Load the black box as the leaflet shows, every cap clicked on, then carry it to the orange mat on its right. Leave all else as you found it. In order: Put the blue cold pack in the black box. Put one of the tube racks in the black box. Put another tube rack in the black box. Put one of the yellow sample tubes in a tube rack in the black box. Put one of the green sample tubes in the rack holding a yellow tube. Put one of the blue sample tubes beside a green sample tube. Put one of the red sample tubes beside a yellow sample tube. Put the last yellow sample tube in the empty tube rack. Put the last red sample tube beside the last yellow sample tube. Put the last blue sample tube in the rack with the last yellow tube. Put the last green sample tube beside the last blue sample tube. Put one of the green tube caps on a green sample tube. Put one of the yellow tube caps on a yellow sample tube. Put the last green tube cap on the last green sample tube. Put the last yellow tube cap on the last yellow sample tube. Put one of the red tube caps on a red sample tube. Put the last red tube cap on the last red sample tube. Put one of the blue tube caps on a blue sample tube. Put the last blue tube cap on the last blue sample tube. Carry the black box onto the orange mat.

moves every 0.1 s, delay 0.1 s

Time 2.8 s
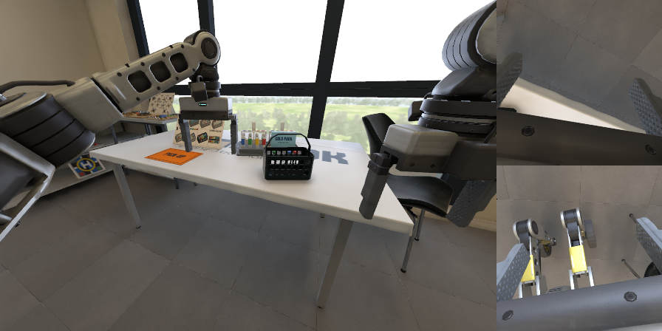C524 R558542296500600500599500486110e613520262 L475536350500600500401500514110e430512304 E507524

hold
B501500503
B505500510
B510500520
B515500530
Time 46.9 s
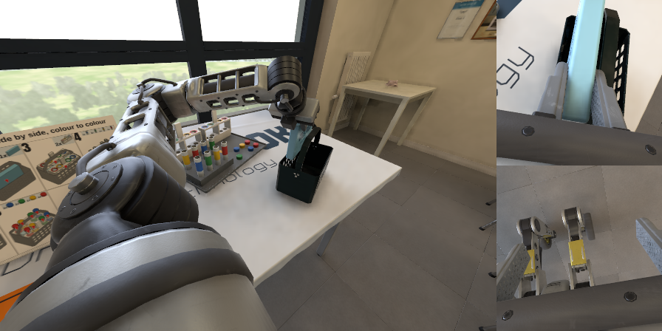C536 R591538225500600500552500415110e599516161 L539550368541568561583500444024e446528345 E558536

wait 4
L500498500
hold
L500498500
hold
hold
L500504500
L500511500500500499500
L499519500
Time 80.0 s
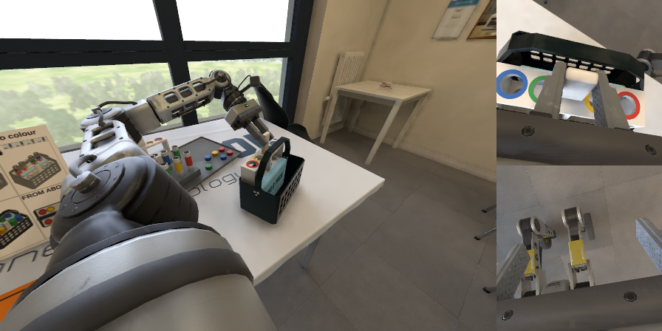C535 R591538225500600500552500415110e600516161 L515558357565562457445500417028e426537334 E558536

L500524500
L500519500e499504498
L499514500
L500510500
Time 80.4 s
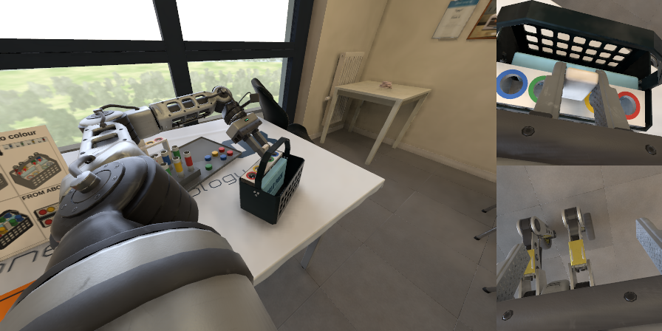C535 R591538225500600500552500415110e600516161 L515568357565562457445500417028e425539333 E558536

L500509499
hold
L500501500
hold
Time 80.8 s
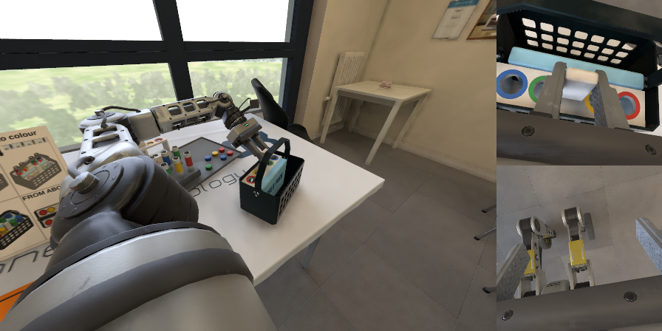C535 R591538225500600500552500415110e600516161 L515571357565562457445500417028e424539333 E558536

hold
L500501500
hold
L500501501
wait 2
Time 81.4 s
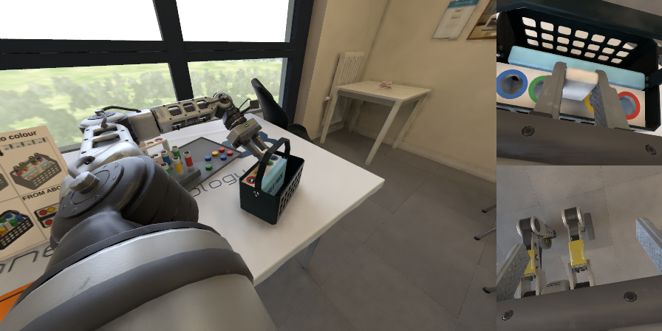C535 R591538225500600500552500415110e600516161 L515571357565562457445500417028e425539333 E558536

hold
L500500499500500500520
hold
L499500500
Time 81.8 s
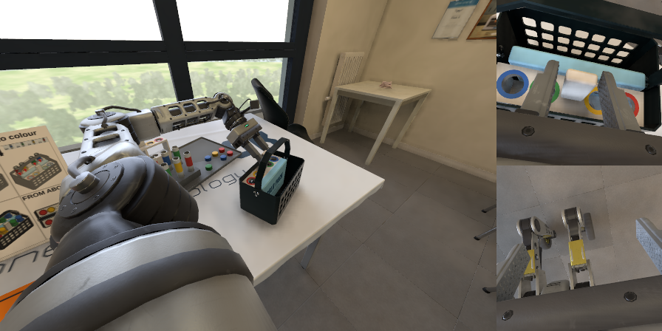C535 R591538225500600500552500415110e600516161 L515571357565562457445500417048e425539333 E558536

hold
hold
hold
L494491504
L486482509
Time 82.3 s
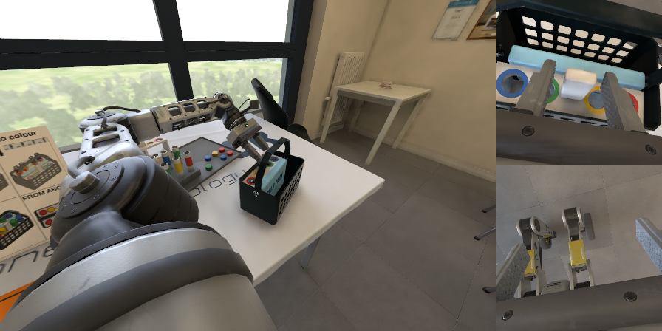C535 R591538225500600500552500415110e600516161 L514571357565562457445500417048e424539333 E558536

L479475513500498500500
L476474515500496502500
L475476515501491504500
L476480513501487505500
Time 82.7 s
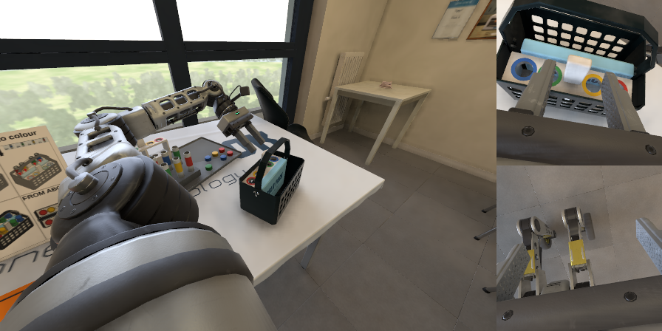C535 R591538225500600500552500415110e600516161 L507562362566563459447500415048e423539331 E558536

L476482509501485505500
L475484506502484506500e488509486
L474486504502484506500
L473488503501484506500
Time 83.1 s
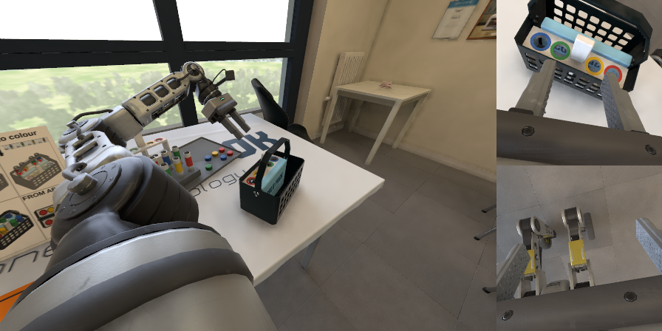C535 R591539225500600500552500415110e600516161 L496554366568569475467498406048e418542326 E558536

L472491503501484506500
L473492502502484506500
L473493502502485506500
L473495502501485506500
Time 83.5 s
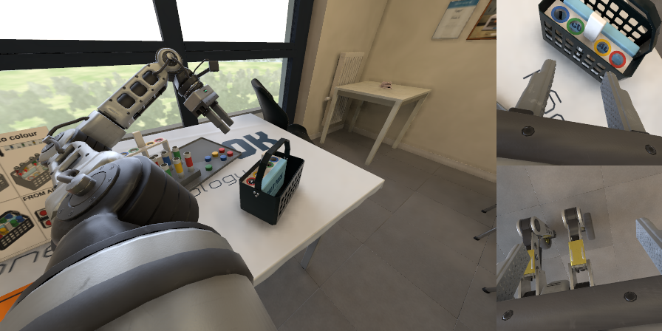C535 R591539225500600500552500415110e600516161 L484550367566575493490499400048e413544320 E558536

L472496502500484505500e492505487
L472497502499484504500
L472498502498483503500
L473498502498483503500
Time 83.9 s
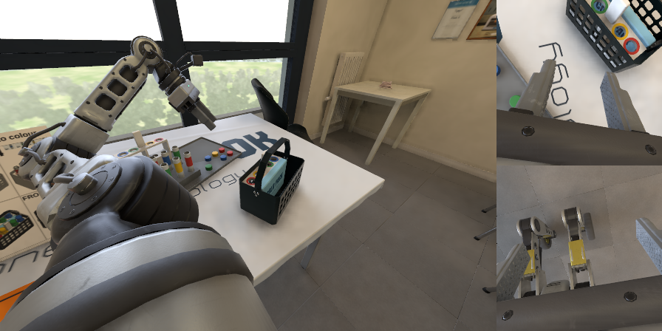C535 R591538225500600500552500415110e600516161 L472547368560579508514499401048e409546314 E558536

L473498501499484502500
L473498502499484502500
L472498501498483503500
L471499501498483503500e495501488
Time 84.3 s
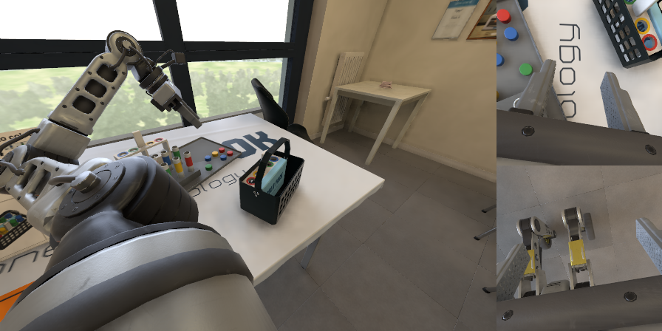C535 R591538225500600500552500415110e600516161 L461547369554582520538498407048e405546307 E558536

L471499500498484503500
L471499500498484502500
L471499499498483502500
L471499499499483503500
